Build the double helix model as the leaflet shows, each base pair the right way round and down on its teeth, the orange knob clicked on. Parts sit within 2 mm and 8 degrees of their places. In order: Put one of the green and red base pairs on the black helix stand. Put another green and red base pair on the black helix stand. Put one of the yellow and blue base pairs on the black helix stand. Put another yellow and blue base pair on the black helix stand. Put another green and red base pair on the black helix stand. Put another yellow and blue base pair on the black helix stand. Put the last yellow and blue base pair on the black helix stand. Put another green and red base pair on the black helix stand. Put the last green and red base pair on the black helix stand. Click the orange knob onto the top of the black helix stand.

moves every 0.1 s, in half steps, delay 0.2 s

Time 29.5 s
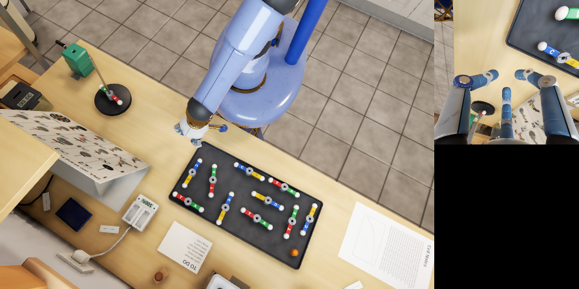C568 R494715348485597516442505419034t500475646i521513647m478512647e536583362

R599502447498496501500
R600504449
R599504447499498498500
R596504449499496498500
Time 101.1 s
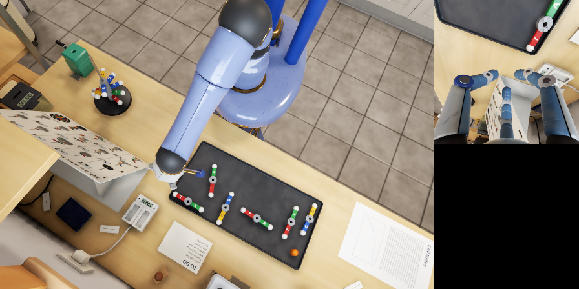C568 R475712311483597516438503422033t500475647i521512647m479512647e519594347

R560528434498486501500
R550530445498490501500
R535532458
R520530475497498499500
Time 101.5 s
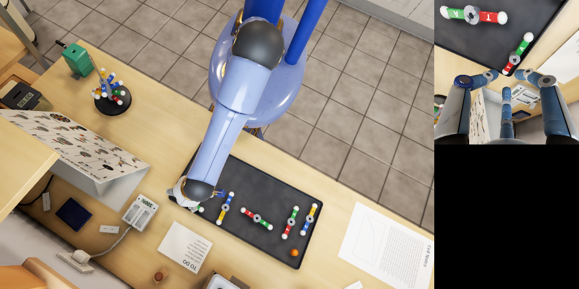C568 R489718295480597514448502415033t500475647i521512647m479512647e525601340

R508524490
R502512499
hold
hold
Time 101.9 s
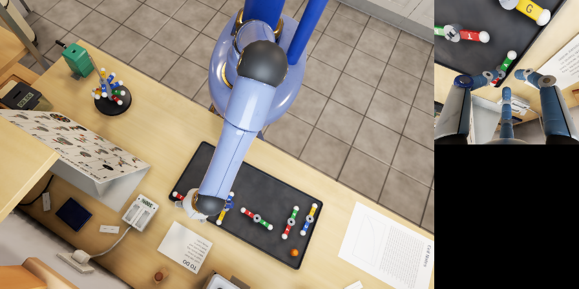C568 R492724291480597513449501414033t500475647i521512647m479512647e526605336

hold
hold
R501504502499500498500
R501506502497500495500
R501510502496498491500
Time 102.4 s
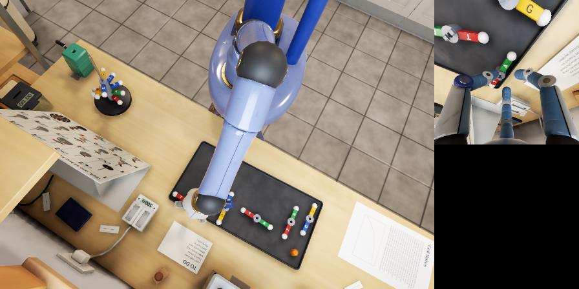C568 R492724291481597512450501414033t500475647i521512647m479512647e526605336

R501512502495500489500
R501520502495500492500
R501526502
R501524502
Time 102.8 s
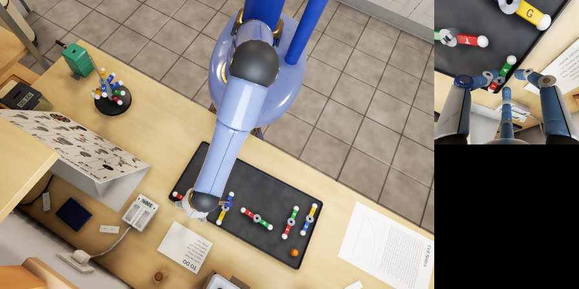C568 R493728291487599509450501413033t500475647i521512647m479512647e522605337

R501516502
R503508508
R506502513
R511502517
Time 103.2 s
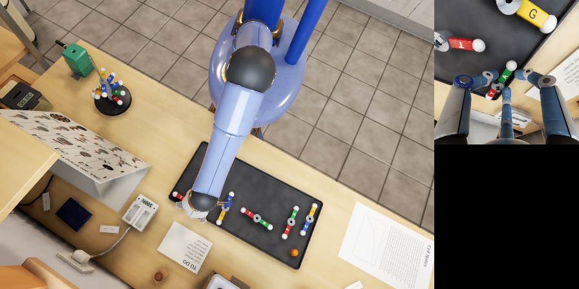C568 R493731292487599509450501413033t500475647i521512646m479512647e521607336

R510502515
R507506507505500508500
R503510501510500515500
R502508496508500512500
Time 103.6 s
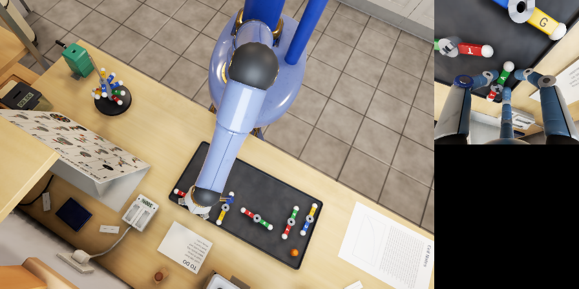C568 R495732295485598510450501413033t500475647i521512646m479512647e524606336

R499504498t500503500i498499500m503498500
R499504498t500505500i497498501m505497500
Rt500505500
Rt500506500i492497501m505497500
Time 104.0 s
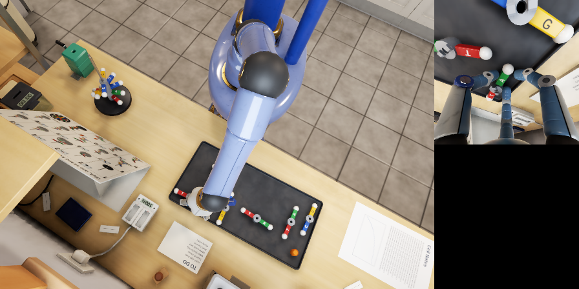C568 R495733294480597513450501413029t500478647i520511646m481511647e528608333

Rt500501499i496498500m505497499
Rt500499500i495498500m505497500
Ri495497500m504497500
hold
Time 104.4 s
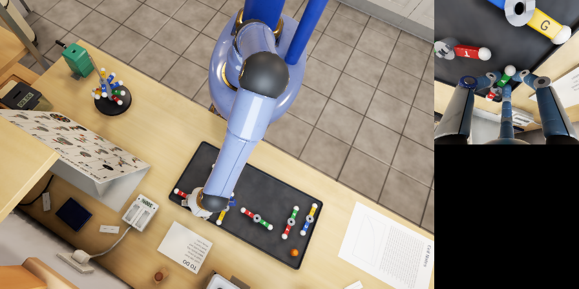C568 R495733294480597513450501413020t500480647i515509647m486508647e528608333

Rt500508496i491495495m509494494
Rt500517492i483490488m518489487
Rt500522488i478487482m524485481
Rt500516493i488491491m513490490
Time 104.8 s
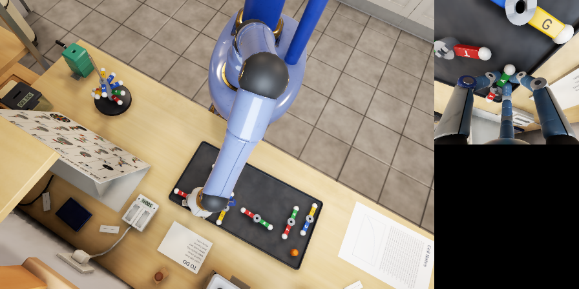C568 R495734294480597513450502413009t500481646i507506644m494506644e528609333

R500500500t500514494i490492493m511490492
hold
R500494500
R498484501
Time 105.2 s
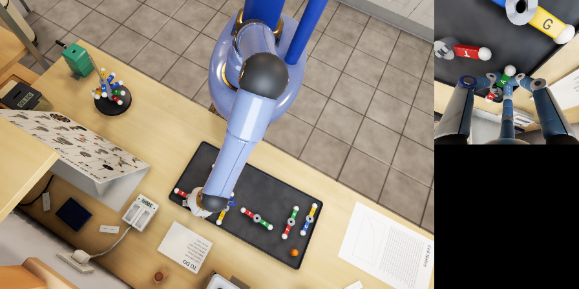C568 R495734294480597513450502413008t500481646i506506643m495506643e528609333

R497468502
R494452502
R484438513
R472426530
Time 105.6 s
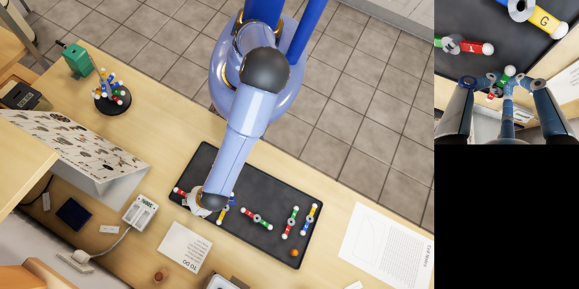C568 R494727294480597513450501413008t500481646i506506643m495506644e528605336

R455426548500502500500t500515492i489491491m512490490
R444436563502504499500t500518491i486490489m515488488
R436446571503504498500t500519490i484488487m517487486
R433448570503504498500t500520489i483488486m518486485
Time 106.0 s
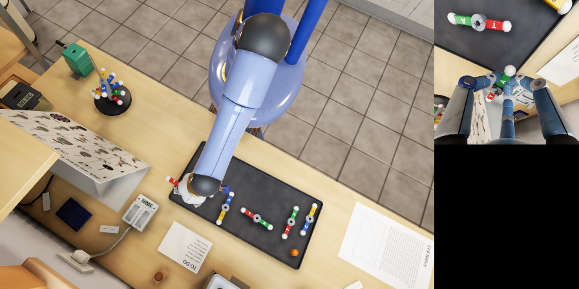C568 R486713304481597513449501414007t500482646i506506643m495506643e524593347

R433448570502504499500
R437448572502504499500i483488487
R440448573502504499500
R441444570502506499500
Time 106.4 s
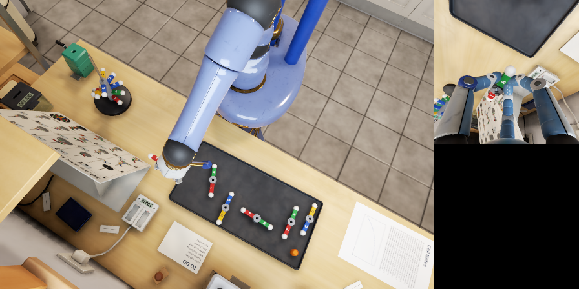C568 R472701319482597514447502415007t500482646i506506643m495507643e519585360

R438438569503506498500
R440434568
R440434566503504501500
R441434563503506501500
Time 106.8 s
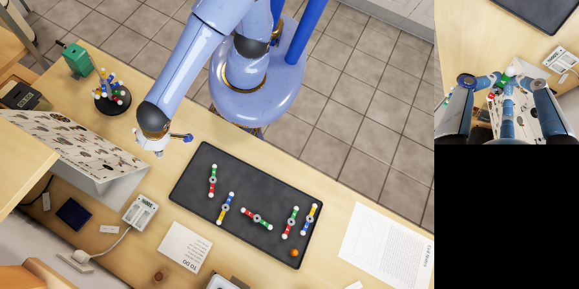C568 R459689334484598515444504417007t500482646i506506643m495507643e517580372

R441434563
R439436564503504498500
R440440568503504498500
R439442571502504499500
